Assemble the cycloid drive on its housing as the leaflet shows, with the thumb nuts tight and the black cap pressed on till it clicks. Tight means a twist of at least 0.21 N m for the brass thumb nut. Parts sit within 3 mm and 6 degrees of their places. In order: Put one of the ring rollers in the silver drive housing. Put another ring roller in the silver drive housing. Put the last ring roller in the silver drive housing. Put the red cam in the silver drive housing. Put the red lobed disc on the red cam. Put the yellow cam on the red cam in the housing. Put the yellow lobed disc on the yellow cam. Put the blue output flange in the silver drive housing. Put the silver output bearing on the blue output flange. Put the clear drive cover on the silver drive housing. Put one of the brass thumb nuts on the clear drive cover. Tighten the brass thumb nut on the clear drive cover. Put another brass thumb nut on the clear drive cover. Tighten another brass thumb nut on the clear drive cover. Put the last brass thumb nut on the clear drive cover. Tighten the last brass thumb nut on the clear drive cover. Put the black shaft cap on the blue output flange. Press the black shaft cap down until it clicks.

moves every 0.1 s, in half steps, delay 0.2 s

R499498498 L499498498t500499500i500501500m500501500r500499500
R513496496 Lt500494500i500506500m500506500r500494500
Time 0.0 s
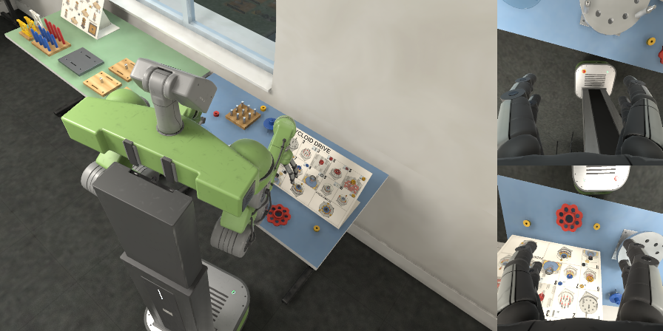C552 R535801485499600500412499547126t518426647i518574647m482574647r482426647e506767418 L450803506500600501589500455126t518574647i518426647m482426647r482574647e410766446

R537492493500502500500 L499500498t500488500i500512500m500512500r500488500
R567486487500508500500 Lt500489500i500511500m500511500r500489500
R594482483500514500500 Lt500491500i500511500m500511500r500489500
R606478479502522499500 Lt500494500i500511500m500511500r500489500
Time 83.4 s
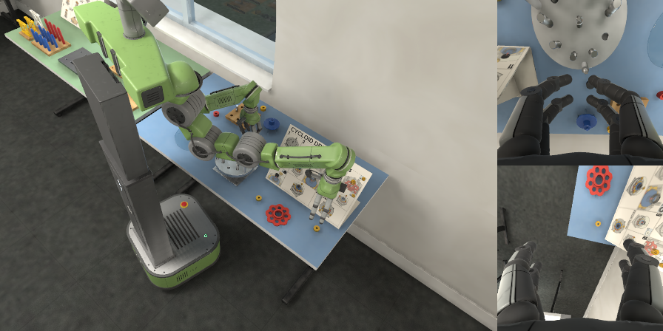C552 R573781434500600501545499589126t518426647i518574647m482574647r482426647e504744462 L507826569500600499419501559023t518519646i518480647m482481646r482519647e433785567

L480508609502478501500
L477510609500478500500
L476512611500478500500
L478512615502478501500
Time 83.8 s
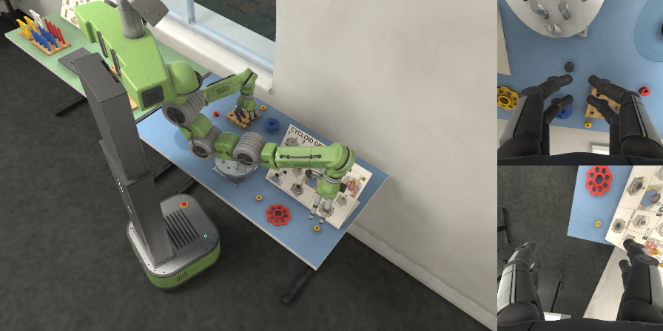C552 R573781434500600501545499589126t518426647i518574647m482574647r482426647e504744461 L503829593500600498411501545023t518519646i518481647m482481646r482519647e430786575

L479508616503478500500
L479510616503478500500
L479512613503480500500
L480520612500480500500
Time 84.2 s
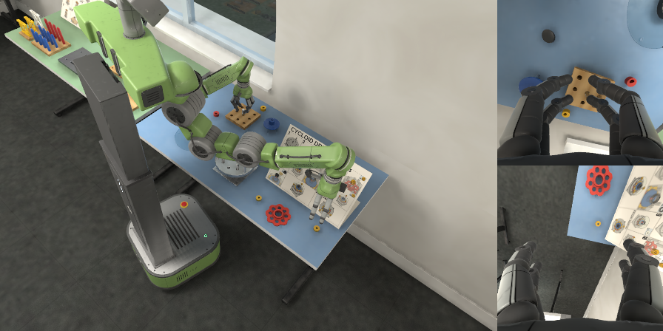C552 R573781434500600501545499589126t518426647i518574647m482574647r482426647e504744461 L499831617500600499405500530023t518519646i518481647m482481646r482519647e430785585

L481528607501482498500
L483544584503486500500
L485558558
L492556528501498498500
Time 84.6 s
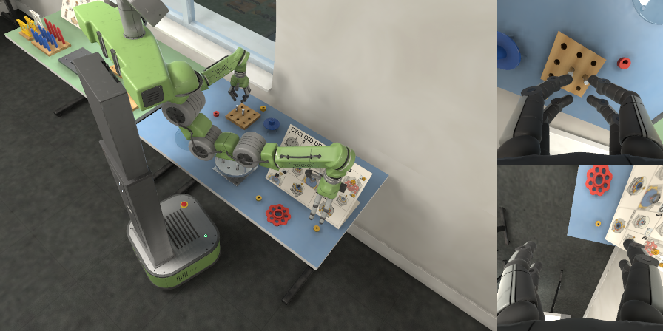C552 R573781434500600501545499589126t518426647i518574647m482574647r482426647e504744461 L495838639500600498402500518023t518519646i518481647m482481646r482519647e432783594

L496546509
L498526499
hold
hold
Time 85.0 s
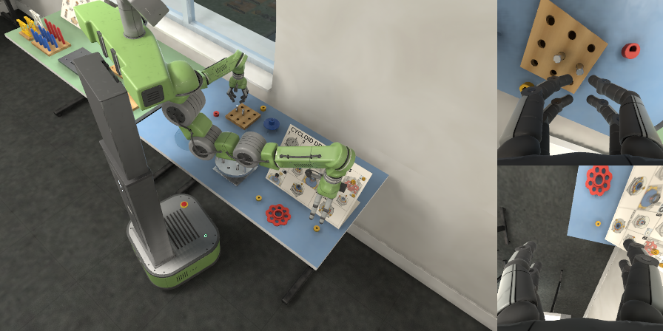C552 R573781434500600501545499589126t518426647i518574647m482574647r482426647e504744461 L494848643500600498401500517023t518519646i518481647m482481646r482519647e432783596

hold
L497514498
L496528495
L496530495
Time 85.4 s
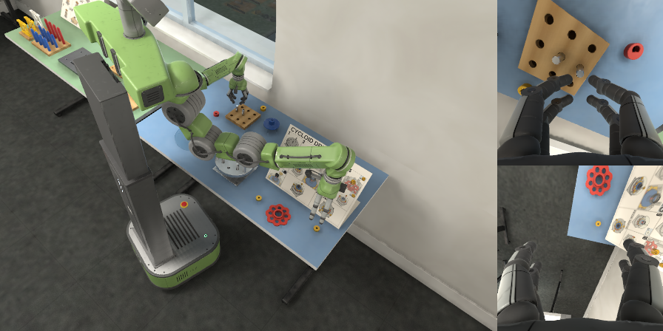C552 R573781434500600501545499589126t518426647i518574647m482574647r482426647e504744461 L494848643500600499401500517023t518519646i518481647m482481646r482519647e432783596

L497520498
L497514498
L497508500
hold
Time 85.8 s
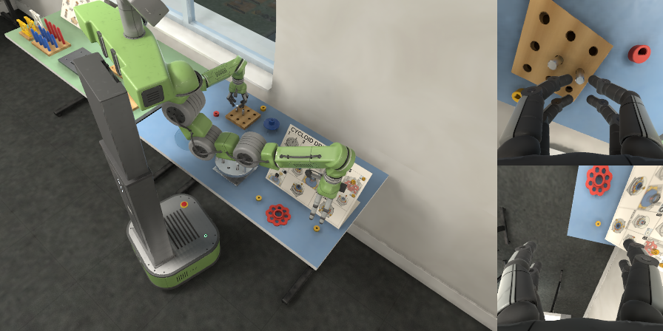C552 R573781434500600501545499589126t518426647i518574647m482574647r482426647e504744461 L494854642500600499401500517023t518519646i518481647m482481646r482519647e432784595

hold
hold
L500498500
L502500501
hold
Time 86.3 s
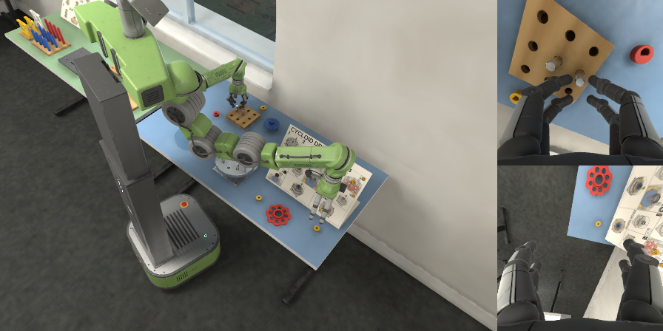C552 R573781434500600501545499589126t518426647i518574647m482574647r482426647e504744461 L494854642500600499401500517023t518519646i518481647m482481646r482519647e432784596

hold
hold
Lt500496500i500505500m500505500r500495500
L497498500
Lt500496500i500505500m500505500r500495500
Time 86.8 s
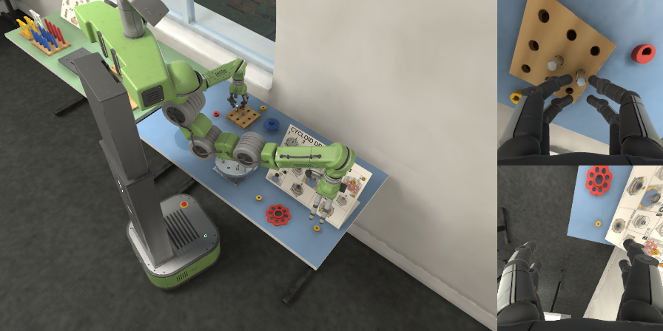C552 R573781434500600501545499589126t518426647i518574647m482574647r482426647e504744461 L494855642500600499401500517021t518519646i518481647m482482646r482518647e432784596

Lt500496500i500505500m500505500r500494500
Lt500496500i500505500m500505500r500495500
Lt500498500i500506500m500505500r500494500
Lt500501500i500500499m500505500r500494500
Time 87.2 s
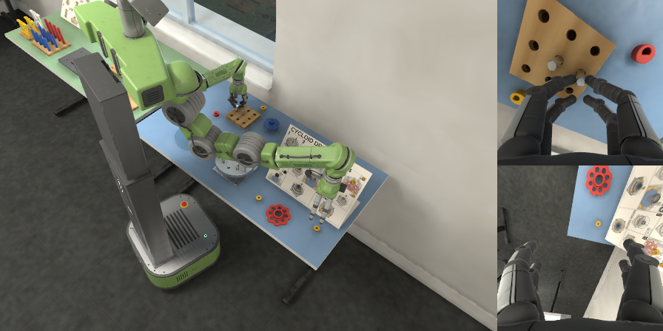C552 R573781434500600501545499589126t518426647i518574647m482574647r482426647e504744461 L494855642500600499401500517011t518514647i518487647m482488647r482511647e432784596

Li500500499m500505500r500494500
Lt500499500i500503499m500503500r500498500
Lt500489496i500517494m500513494r500487493
Lt500479490i500529485m500525484r500474483
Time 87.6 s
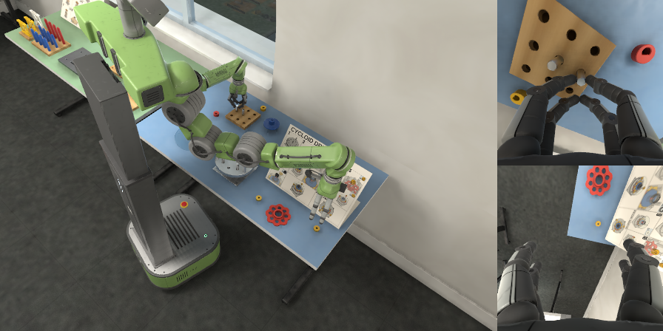C552 R573781434500600501545499589126t518426647i518574647m482574647r482426647e504744461 L494855642500600499401500517011t518515647i518488647m482493647r482506647e432784596

Lt500473486i500537477m500533477r500466476
Lr500468477
L497492500t500477488i500533481m500529482r500471481
L497482500t500484492i500525487m500520488r500479488
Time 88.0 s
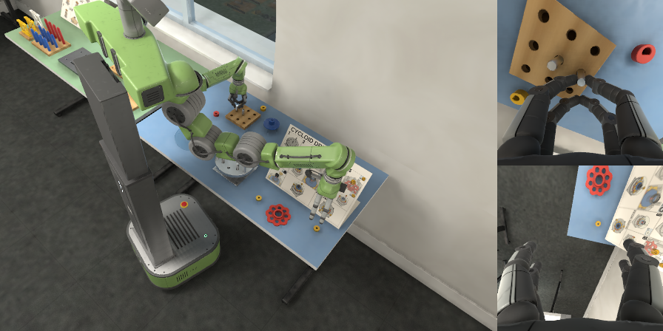C552 R573781434500600501545499589126t518426647i518574647m482574647r482426647e504744461 L494855642500600499401500517007t518513646i518489646m482495645r482504645e432784596

L497464498t500488495i500518492m500514493r500485493
L495446489
L496436465t500486494i500520490m500516491r500483491
L494434431500502500500t500484492i500524488m500520489r500480488
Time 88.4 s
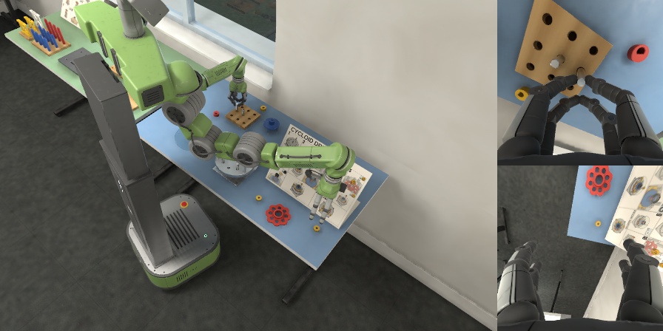C552 R573781434500600501545499589126t518426647i518574647m482574647r482426647e504744461 L494848641501600499401501517008t518513647i518489647m482494646r482505646e431784595

L490442406t500481491i500527486m500523487r500476486
L490452396499504502500t500479489i500530483m500526484r500473483
L488462395t500477488i500533480m500529481r500471480
L488466395499504502500t500475486i500536477m500532478r500468477
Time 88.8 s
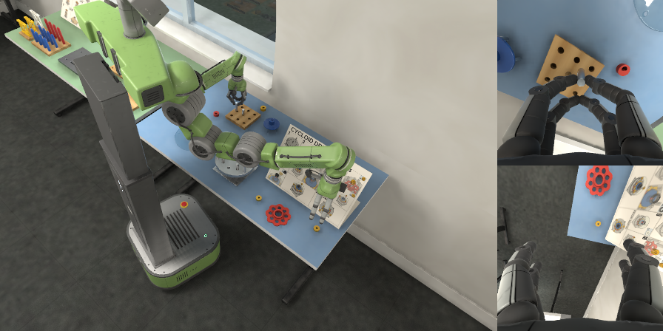C552 R573781433500600501545499589126t518426647i518574647m482574647r482426647e504744461 L493834621501600500402501519007t518513646i518489647m482494645r482504646e426788586

L484464394499504502500r500468478
L483460391499504502500
L487458389
L492458390496504502500
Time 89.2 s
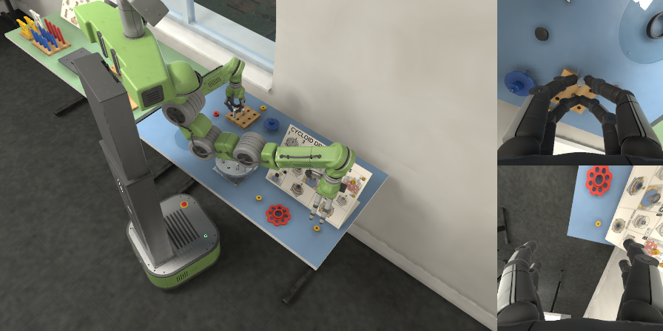C552 R573781434500600501545499589126t518426647i518574647m482574647r482426647e504744461 L490827601501600500402501521007t518512646i518489647m482495645r482504645e420789576

L493460391496504502500
L489466393499504502500
L486474393499504502500
L486484393
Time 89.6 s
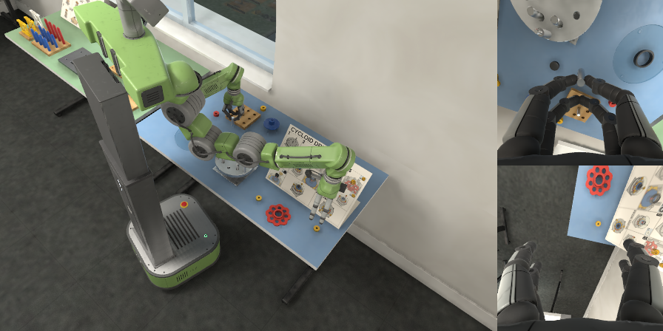C552 R573781434500600501545499589126t518426647i518574647m482574647r482426647e504744462 L489819578500600500403500524007t518512646i518489647m482495645r482504645e417784569

L486506411497502500500
L489534440
L492558470
L495572489
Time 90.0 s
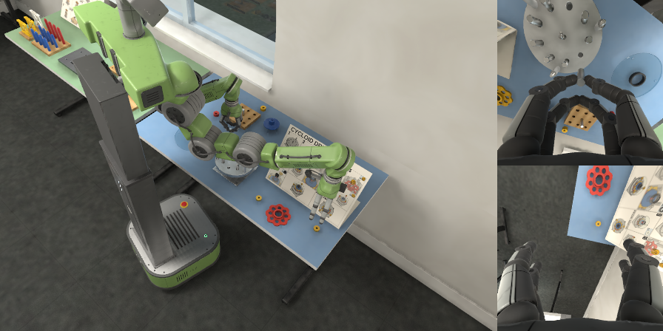C552 R573781433500600501545499589126t518426647i518574647m482574647r482426647e504744462 L487821560500600500403500525007t518512646i518489647m482495645r482504645e415785565

L496570499
L494554501
L496532499
hold
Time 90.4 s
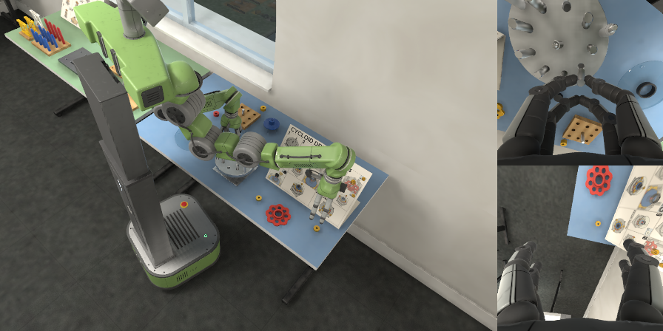C552 R573781434500600501545499589126t518426647i518574647m482574647r482426647e504744462 L486836559500600499403500525007t518512646i518489647m482495645r482504645e413793565

hold
hold
hold
L497504500
L497508498
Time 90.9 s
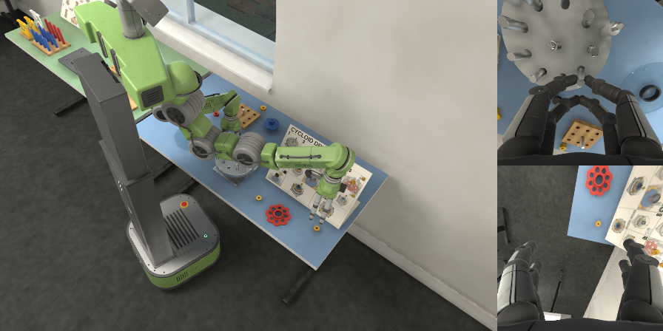C552 R573781434500600501545499589126t518426647i518574647m482574647r482426647e504744462 L486837558500600499403500525007t518512646i518489647m482495645r482504645e412793565

L497508498
L497508498
L498508499
L498508499
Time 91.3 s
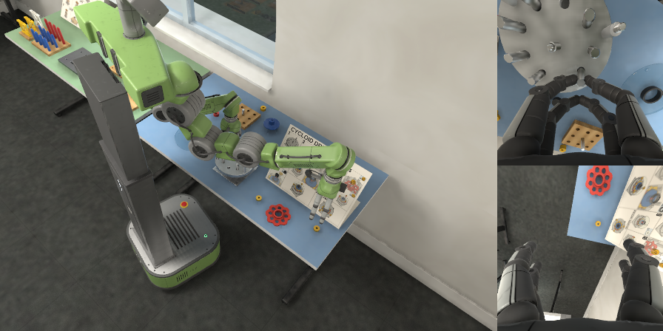C552 R573781434500600501545499589126t518426647i518574647m482574647r482426647e504744462 L486839558500600499403500525007t518512646i518489647m482495645r482504645e412794565

hold
hold
hold
L496504502
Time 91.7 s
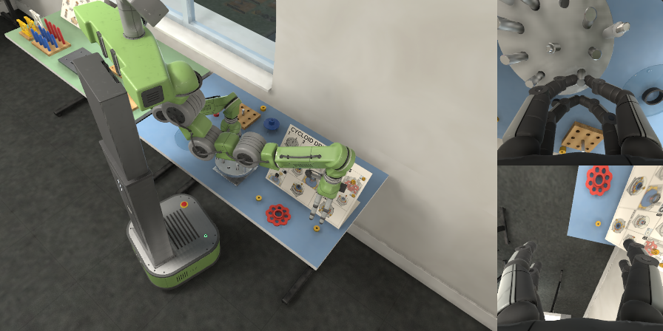C552 R573781434500600501545499589126t518426647i518574647m482574647r482426647e504744462 L486840558500600499403500525007t518512646i518489647m482495645r482504645e412794565

L496510502t500476487i500537476
L497510500
L497506500
L496506502
hold
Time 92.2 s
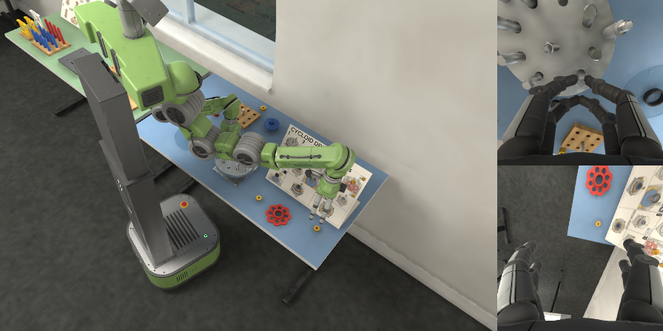C552 R573781434500600501545499589126t518426647i518574647m482574647r482426647e504744462 L486841558500600499403500525007t518512646i518490646m482495645r482504645e411794565

hold
Lt500481491i500529484m500525485r500475485
Lt500494498i500511496m500509496r500491496
Lt500501500i500499500m500499500r500501500
L496504502t500501500m500499500
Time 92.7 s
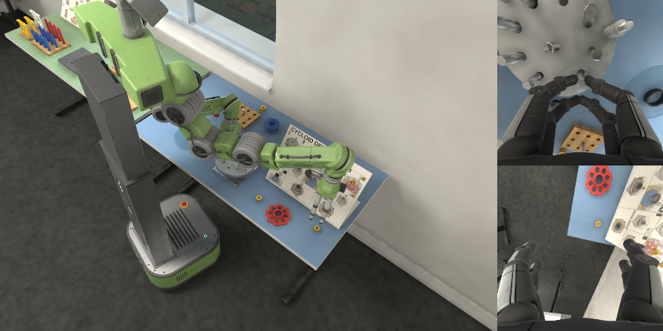C552 R573781434500600501545499589126t518426647i518574647m482574647r482426647e504744462 L486841558500600499403501525007t518513646i518489646m482494645r482505646e411794565

L495494504t500501500i500498500m500499500r500501500
L495476504t500502500i500498500m500499500r500501500
L494448501t500505500i500494500m500493500r500507500
L498428506500502500500t500506500i500494500m500490500r500511500
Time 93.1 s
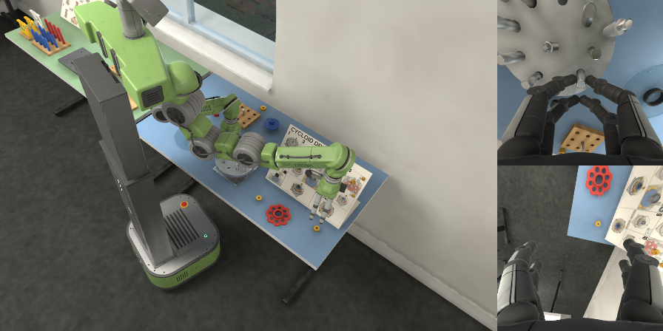C552 R573781434500600501545499589126t518426647i518574647m482574647r482426647e504744462 L486840558500600499403500525013t518516647i518487647m482492646r482507646e411794565

L507436538500514500500t500504500r500511501
L517456575500526500500t501500500m500494501
L523480597502540501500t500499500
L525498605502552501500
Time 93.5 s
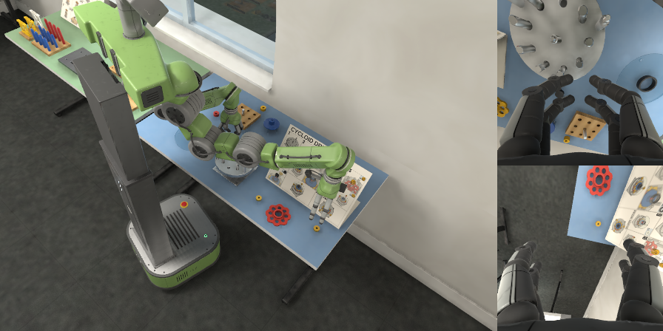C552 R573781433500600501545499589126t518426647i518574647m482574647r482426647e504744462 L488828566500600499406501535024t518521647i518481647m482482646r482518647e415789566

L530508608500558500500m500499500r500501500
L531510610501558498500
L533510611501558498500
L533512611501558498500
